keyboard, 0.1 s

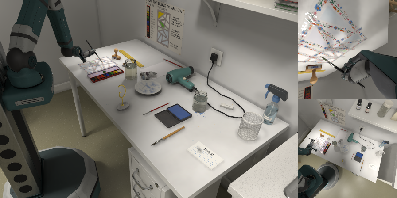R -362 636 1434, 69 1 72, -52 69 50, 3, tips 15 37 124, 24 54 126, 6 55 125. Base. Camera 717, 0 58 81, 100 -1 0

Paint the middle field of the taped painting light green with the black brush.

> a1 f1 w1 x3
